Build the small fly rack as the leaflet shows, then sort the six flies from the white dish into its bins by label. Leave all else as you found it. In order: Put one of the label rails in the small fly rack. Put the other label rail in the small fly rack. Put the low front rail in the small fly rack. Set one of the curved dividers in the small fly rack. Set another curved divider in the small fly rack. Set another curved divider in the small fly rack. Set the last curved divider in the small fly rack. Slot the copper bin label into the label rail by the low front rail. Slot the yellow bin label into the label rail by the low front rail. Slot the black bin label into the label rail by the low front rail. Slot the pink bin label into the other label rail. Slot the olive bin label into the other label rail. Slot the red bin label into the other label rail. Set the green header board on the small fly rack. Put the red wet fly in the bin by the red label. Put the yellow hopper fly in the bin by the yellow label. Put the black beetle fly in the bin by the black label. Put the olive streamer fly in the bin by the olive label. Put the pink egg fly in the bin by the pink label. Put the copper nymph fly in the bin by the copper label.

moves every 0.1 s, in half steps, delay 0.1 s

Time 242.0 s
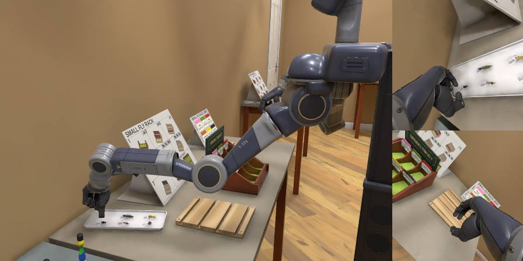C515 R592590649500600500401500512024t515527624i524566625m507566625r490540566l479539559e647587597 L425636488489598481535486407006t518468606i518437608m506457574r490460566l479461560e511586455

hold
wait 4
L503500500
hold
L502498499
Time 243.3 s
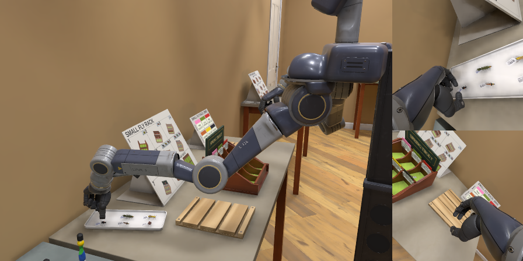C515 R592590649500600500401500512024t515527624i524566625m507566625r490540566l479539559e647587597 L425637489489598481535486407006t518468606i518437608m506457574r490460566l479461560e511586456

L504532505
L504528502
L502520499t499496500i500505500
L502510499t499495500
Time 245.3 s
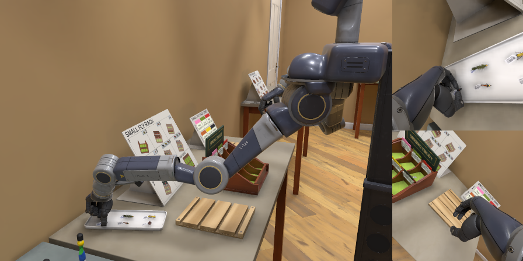C515 R592590649500600500401500512024t515527624i524566625m507566625r490540566l479539559e647587597 L425644490488597481535486407002t517467606i519443605m507456571r490460563l479460557e512587457

L507502500t500496501i500502503
Li500502502l500500502
Lt500501500i499499501
Lt501499498i500501499m500500499r500500499l500500499
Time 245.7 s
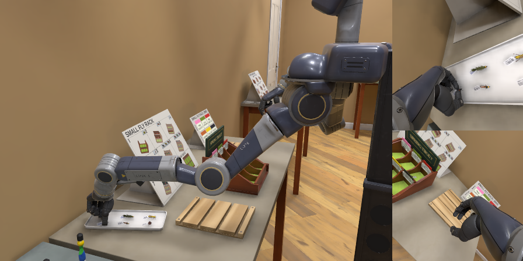C515 R592590649500600500401500512024t515527624i524566625m507566625r490540566l479539559e647587597 L426644491488597481535486407000t517464607i519444607m507457574r490460566l479461560e513588457

Lt501498498i501502499m500500497r500500497l501500497
Li500503499
Li500502500m500500497r500500497
Lm500500497r500500497l500500498
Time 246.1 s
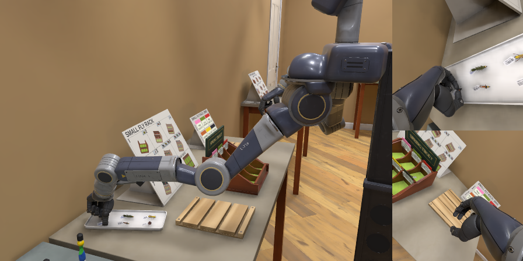C515 R592590649500600500401500512024t515527624i524566625m507566625r490540566l479539559e647587597 L426644491488597481535486407000t518464606i519445606m507456571r490460563l479461557e513588457

L502504496t500497499m500500497l500500498
Lm500500497r500499497l500499498
hold
Lt500498499m500500498
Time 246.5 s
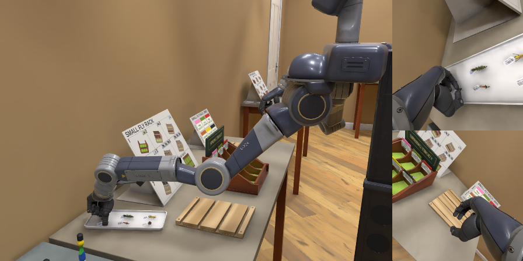C515 R592590649500600500401500512024t515527624i524566625m507566625r490540566l479539559e647587597 L426644491488597481535486407000t518464606i519445606m507456567r490460560l479460554e513588457

L502502496t500499500i500501500m500500501r500500501
Lt500501500i500499500r500501501l500501501
L503500498t500502500i500498500
Lt500504500i499496500
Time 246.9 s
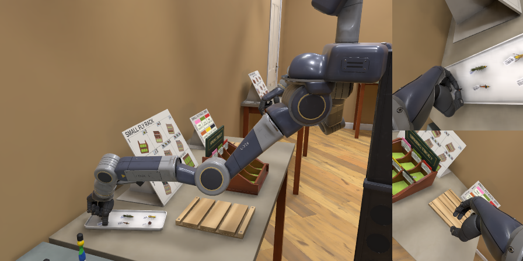C515 R592590649500600500401500512024t515527624i524566625m507566625r490540566l479539559e647587597 L426644491488597481535486407000t517465606i519445606m507456568r490460560l479460555e513588457

L506500498
L508500501t500497500i500501502m499500506r500500506l500500505
hold
L504502499i500503502
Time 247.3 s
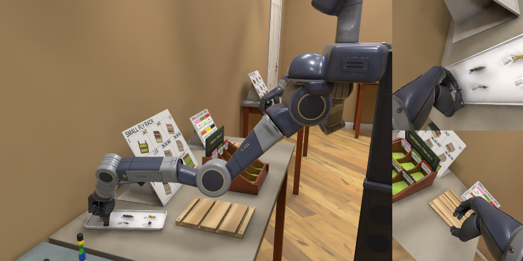C515 R592590649500600500401500512024t515527624i524566625m507566625r490540566l479539559e647587597 L427644491488597481535486407001t517466606i519444607m506457571r491461564l478461558e514589456

Lt500501500i500499501
Lt500499499i500501499m500500499r500499499l501500499
Lt500498499i500502499m500500497r500500497l501500497
L503504498t500497498
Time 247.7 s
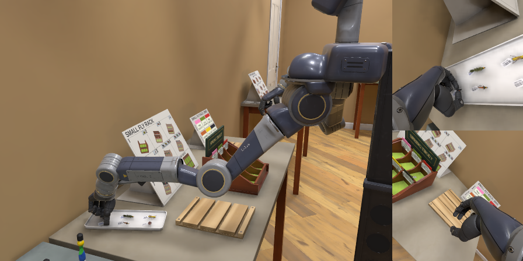C515 R592590649500600500401500512024t515527624i524566625m507566625r490540566l479539559e647587597 L427644491488597481535486407000t517465606i519445607m506457572r491460565l479461559e514589456

Lt501497499m500500497r500500497l500500497
Li500502500m500500497r500500497
Lm500500497l500500498
Lm500500497r499500497l500499498
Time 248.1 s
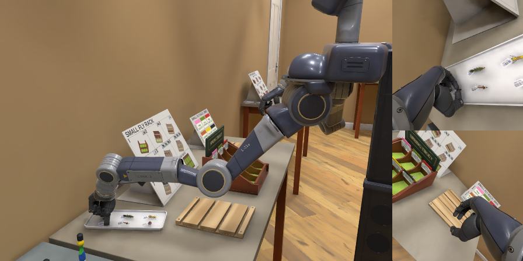C515 R592590649500600500401500512024t515527624i524566625m507566625r490540566l479539559e647587597 L427644491488597481535486407000t517465606i519445607m506456569r491460562l479461556e514589456

hold
hold
L502496496m500499499r500499499l500499499
L500486497
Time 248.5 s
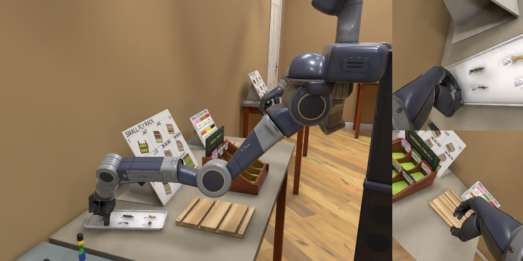C515 R592590649500600500401500512024t515527624i524566625m507566625r490540566l479539559e647587597 L427644491488597481535486407000t517465606i519446607m506456567r490460560l478460554e514589456

L499468498
L503448500t500497499i500502499r500499499
L519430506
L500514497t499497501i500502501m500501508r500501507l501502506
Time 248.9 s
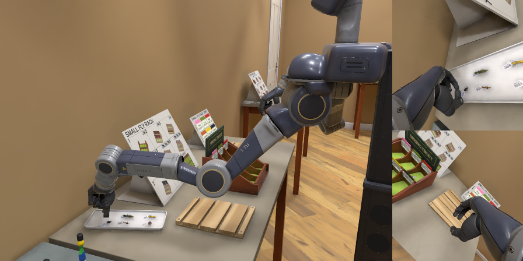C515 R592590649500600500401500512024t515527624i524566625m507566625r490540566l479539559e647587597 L428635491488597481535486407000t518462605i519447606m506455566r490459559l478459553e514589456

hold
Lt500497501
Lt501500500i500501500
Lt501498498i501504498m500500499r500500499l500500499
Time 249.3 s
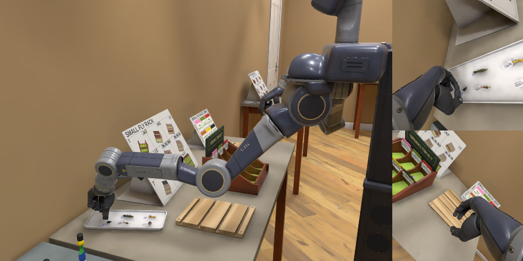C515 R592590649500600500401500512024t515527624i524566625m507566625r490540566l479539559e647587597 L427639491488597481535486407000t517460607i519447608m506457573r490460566l479461559e514589456

L503498498
L498492494t500501499i500499499
L493486490t500506502i499492500m500500501r500500501l500500501
L492484489t500508501i498489500m500500502
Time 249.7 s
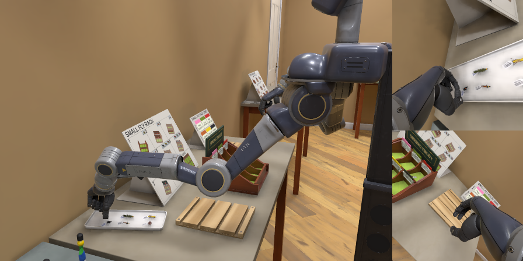C515 R592590649500600500401500512024t515527624i524566625m507566625r490540566l479539559e647587597 L427638490488597481535486407000t518461606i519448607m506457572r490460564l479461558e513589456

L496486491
L498490494
hold
hold
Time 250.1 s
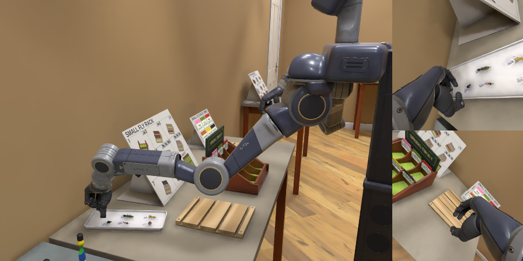C515 R592590649500600500401500512024t515527624i524566625m507566625r490540566l479539559e647587597 L426636489488597481535486407006t518468607i518438608m506457574r490460566l478461559e512587456

L504502499502498496500
L507506500506494491500
L514510502512488486500
L518516504514484482500
L515524504511488484500
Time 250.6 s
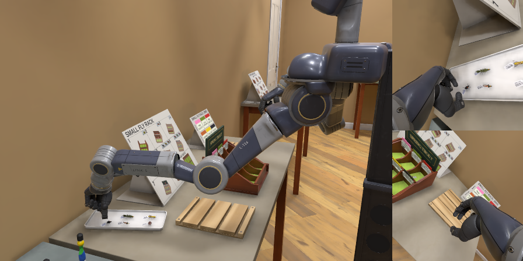C515 R592590649500600500401500512024t515527624i524566625m507566625r490540566l479539559e647587597 L427637490495599485539488409006t518468607i518438608m506457574r490460566l478461559e512587456

L508530501507492490500
L506526498
L504516499t500496500i501504500
L502510499t500495500i501505500
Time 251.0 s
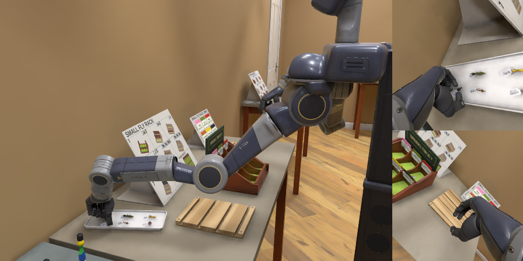C515 R592590649500600500401500512024t515527624i524566625m507566625r490540566l479539559e647587597 L430643490505599491544490411006t518468607i518438608m506457574r490460566l478461559e511586456

hold
L503504498i500504501
Li500504501
Lt500504500i500502501
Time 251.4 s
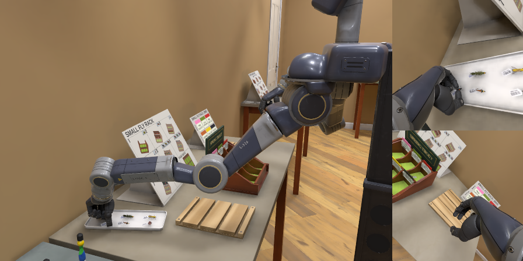C515 R592590649500600500401500512024t515527624i524566625m507566625r490540566l479539559e647587597 L429644491504600491544490411000t518464607i519443607m506457574r490460566l478461559e511586457

Lt500501498i500500499m500500499
Lt500498498i500500499m500500497r500500497l501500498
Lt500496498i500502499
Lm500500497r500500497l501500497
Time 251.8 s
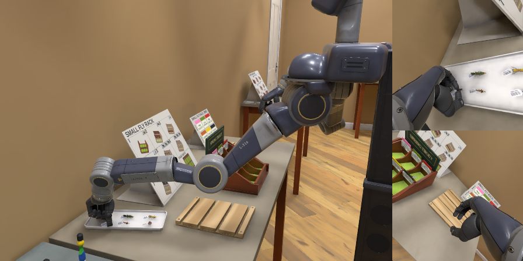C515 R592590649500600500401500512024t515527624i524566625m507566625r490540566l479539559e647587597 L430644491505599491544490411000t518465605i519445606m506457572r490460564l479461558e511586457

Lm500500497r500500497l500500497
Lt500498500r500500498l500500498
Lt500499500i500501500m500500501r500500501l500500501
L500500497t500501500i500499500
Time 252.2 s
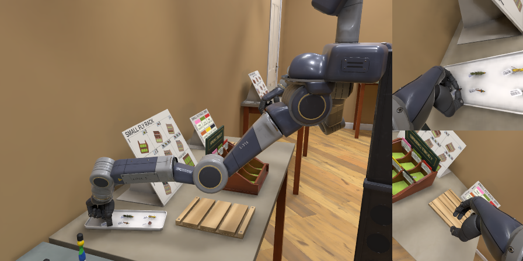C515 R592590649500600500401500512024t515527624i524566625m507566625r490540566l479539559e647587597 L430644491505599491544490411000t518464606i519445606m507457569r490460561l479461555e511586457

Lt500503500i500497500
L503500498t500504500i500496500
L506500501
L508500501t500496501i500502502m500500503r500500503l500500503
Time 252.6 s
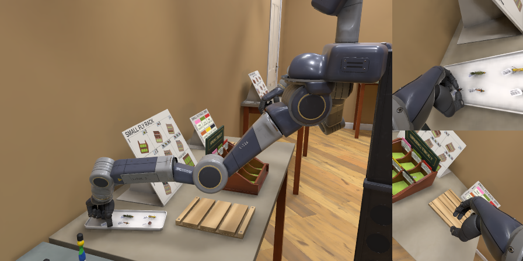C515 R592590649500600500401500512024t515527624i524566625m507566625r490540566l479539559e647587597 L430644491505599491544490411003t517468605i519442606m507457571r490460563l479461557e511586457

L508500501t500496501
L504502499l500500502
Lt500501499i499500500
Lt500498498i500502499m500500499r500499499l500500498
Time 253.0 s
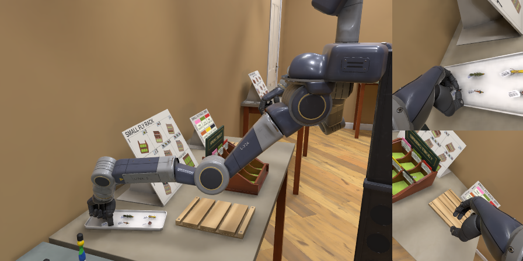C515 R592590649500600500401500512024t515527624i524566625m507566625r490540566l479539559e647587597 L430644491504599491544490411000t517465607i519445608m507457574r490460566l479461560e512587457

Lm500500497r500500497l501500497
hold
Lt500497499i500502500m500500497r500500497l501499497
Lm500500497r500500497
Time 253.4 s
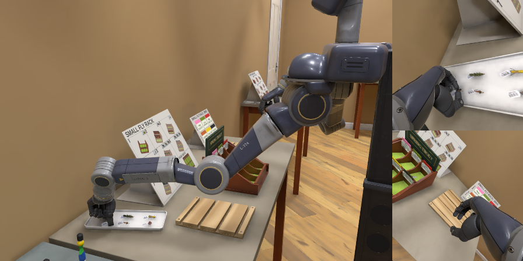C515 R592590649500600500401500512024t515527624i524566625m507566625r490540566l479539559e647587597 L430644491505599491544490411000t517465606i519445607m507457571r490460563l479461557e512587457

Lm500500497r500500497l500500498
Lt501496499m500500497r500499498l500499498
hold
Lt500497499
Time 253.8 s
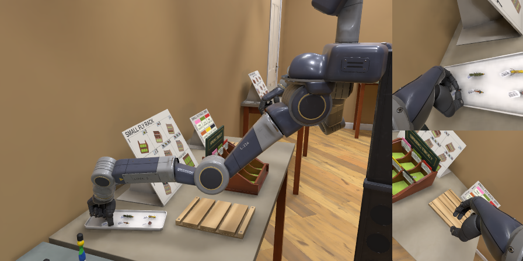C515 R592590649500600500401500512024t515527624i524566625m507566625r490540566l479539559e647587597 L430644491505599491544490411000t517465606i519445607m507457567r490459560l479460554e512587457

Lt500499500i500501500m500500501r500501500l500501501
L502500499t500501500i500499500r500501501l500501501
Lt500503500i500498500
Lt500504500i500496500
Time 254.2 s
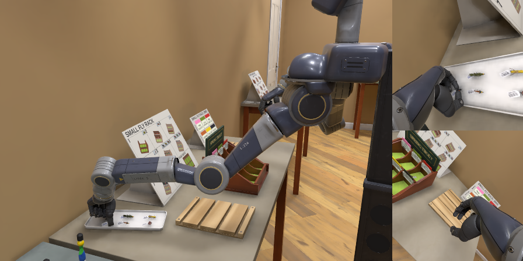C515 R592590649500600500401500512024t515527624i524566625m507566625r490540566l479539559e647587597 L430644491505599491544490411000t517466606i519445607m507457568r491460560l479460555e512587457

L504500499
L508500501t500496500i500503501m499500506r499500505l500501505
Lt500495500i500503501
L504502499i500503501
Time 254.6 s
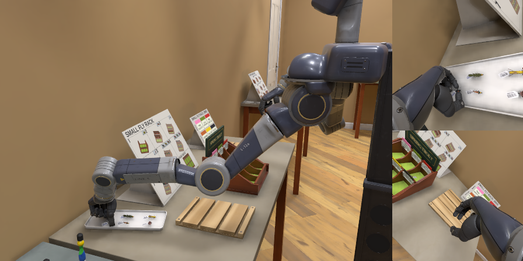C515 R592590649500600500401500512024t515527624i524566625m507566625r490540566l479539559e647587597 L431644492505599491544490411001t517467607i519444607m506457571r490460563l478461557e513588457

Lt501500499i499500500
Lt501498498i500502499m500500498r500499498l501499498
Lm500500497r500500497
Lt500497498i500503499l501499497
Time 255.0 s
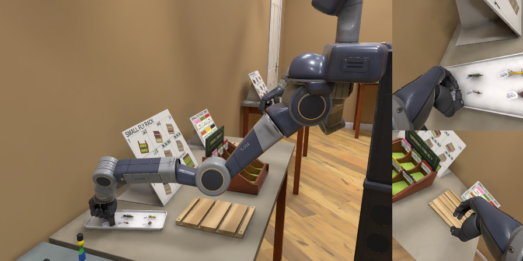C515 R592590649500600500401500512024t515527624i524566625m507566625r490540566l479539559e647587597 L431644492505599491544490411000t518466606i519445607m506457572r490460564l479461558e513588457

Lt500497499m500500497r500500497l500500498
Lm500500497r500500497l500500498
Lm500500497l500500498
Lm500500497r500499498l501499498
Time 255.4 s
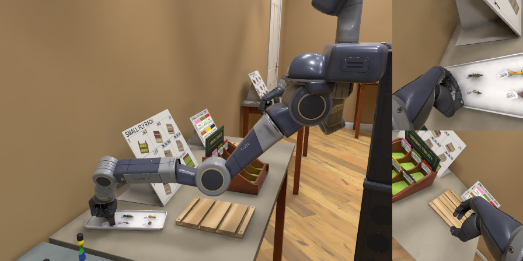C515 R592590649500600500401500512024t515527624i524566625m507566625r490540566l479539559e647587597 L431644492505599491544490411000t518466606i519445607m506457568r490460561l478460555e513588457

hold
hold
L502494496m500499499r500499499l500500499
L502484496
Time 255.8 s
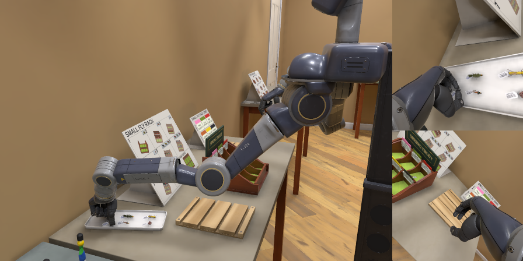C515 R592590649500600500401500512024t515527624i524566625m507566625r490540566l479539559e647587597 L432644492505599491544490411000t518466606i519445607m506456566r490459559l479459554e513588457

L502468499
L506452501
L516434505t500498500i500501500m500500501
L534424512500498500500t500498501i500501501m500501509r500501507l500501506
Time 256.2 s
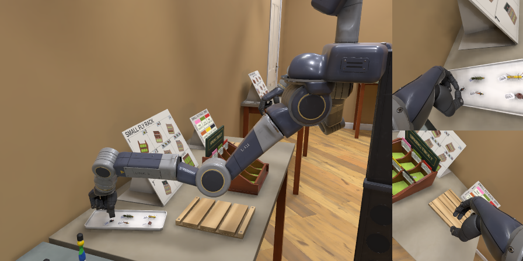C515 R592590649500600500401500512024t515527624i524566625m507566625r490540566l479539559e647587597 L432636492504599491544490411000t518463605i519447606m506456566r490458559l479460553e513588456

L495518496500500500500t500497501i500502501
L478554487t499496501r500501506
Lt499496500
Lt500499499
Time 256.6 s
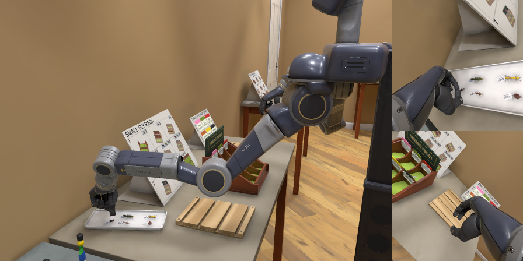C515 R592590649500600500401500512024t515527624i524566625m507566625r490540566l479539559e647587597 L432636492505599491544490411000t517460607i519448608m506457574r490460566l478461559e513589456

Lt501497498i501504498m500500498r500500498l501500499
L500498497l501500498
L492498493t500501499i500499499l500500499
L483500490t500506500i499492500m500500501r500500501l500500501
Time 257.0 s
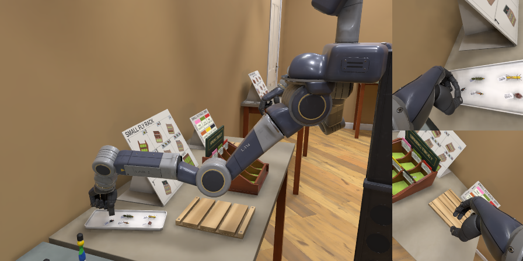C515 R592590649500600500401500512024t515527624i524566625m507566625r490540566l479539559e647587597 L432636492504599491544490411000t518460606i520449608m506457572r490460564l479461558e513588456

L480500487t500508500i498489500m500499502r500500502
L483498488t500507501
hold
L499498496t500502500
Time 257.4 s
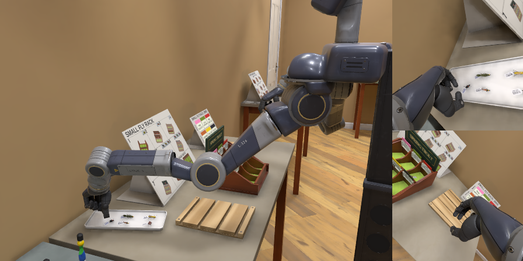C515 R592590649500600500401500512024t515527624i524566625m507566625r490540566l479539559e647587597 L428636490505599491544490411006t517468607i518438608m506456574r490460566l479461559e509584456

hold
hold
L506502501
L512508506
L518516511
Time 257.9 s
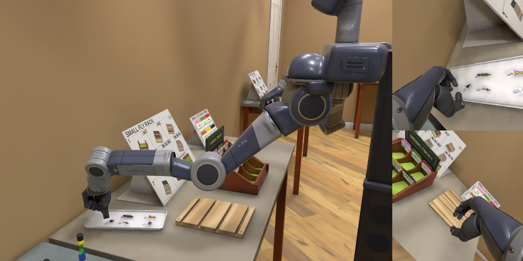C515 R592590649500600500401500512024t515527624i524566625m507566625r490540566l479539559e647587597 L428636490504599491544490411007t517469606i518437608m506456574r490460566l479461559e510584456

L521520514
L516524511
L508526504
L503522500500498500500
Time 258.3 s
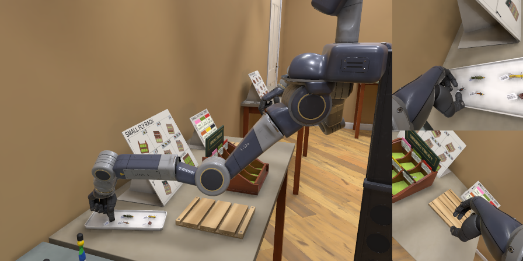C515 R592590649500600500401500512024t515527624i524566625m507566625r490540566l479539559e647587597 L431641492504599491544490411007t517469606i518437608m506456574r490460566l479461559e513588457

L502516499t500496500i500504500
L502508499t500495500i501505500
L503506498
Li500504501
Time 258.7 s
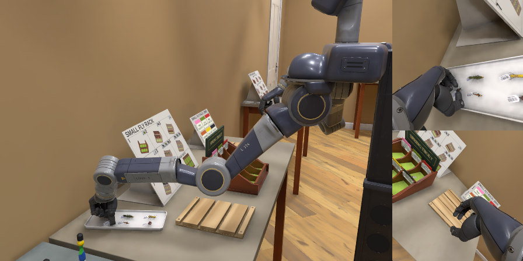C515 R592590649500600500401500512024t515527624i524566625m507566625r490540566l479539559e647587597 L431644493504599491545490411003t517466606i518441607m506456574r490460566l479461559e513588457

Li500504501
Lt500502499i500500501
Lt500499498i500501499m500500498r500500498l500500499
Lm500500497r500500497l500500497
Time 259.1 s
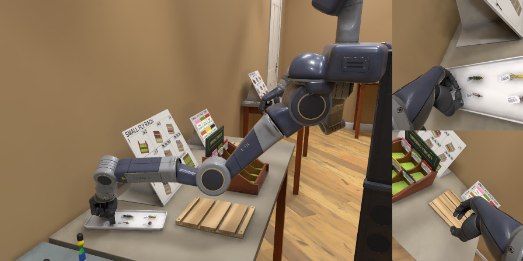C515 R592590649500600500401500512024t515527624i524566625m507566625r490540566l479539559e647587597 L431644493504600491545490411001t517466606i519444607m506456574r490460566l479461559e513588457

L504504495t500497499i500502499m500500497
Lm500500497r500500497
Li500502500m500500497r500500497l501499498
Lm500500497l501499498
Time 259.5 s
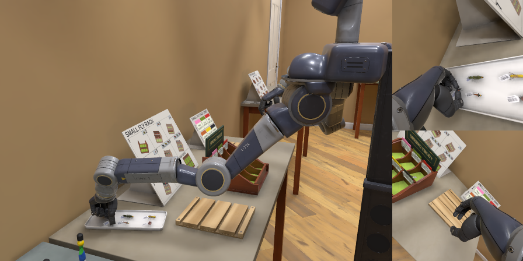C515 R592590649500600500401500512024t515527624i524566625m507566625r490540566l479539559e647587597 L431644493504599491545490411000t517465605i519444606m506456570r490460562l478460556e513588457

L504496495t501498500m500500497r500499498l500499498
L504488495
L502472496i500502500m500500498r500499498l500500499
L502456496m500500499r500499499
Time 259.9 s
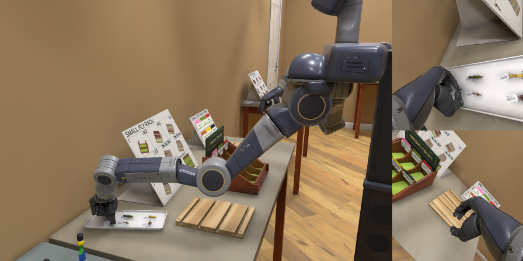C515 R592590649500600500401500512024t515527624i524566625m507566625r490540566l479539559e647587597 L432643493504599491545490411000t518464606i519445607m507456567r490459560l478459554e513589457

L504432499m500500501
L514414505t500499500i500501500r500500501l500500501
L502502499t499497501i500503501m500501508r500501507l500501506
Lt499496501
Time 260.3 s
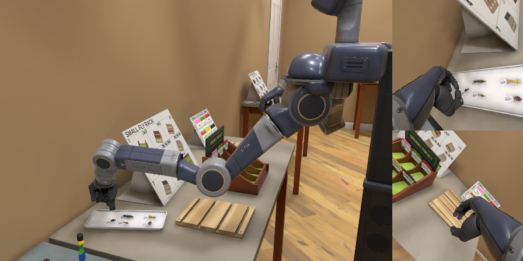C515 R592590649500600500401500512024t515527624i524566625m507566625r490540566l479539559e647587597 L433629493504599491545490411000t518463605i519446607m507456567r490458559l479459554e513588456

Lt500496501
Lt501500500
Lt501498498i501504498m500499499r500500499l501500499
L503500498m500500498r500500498
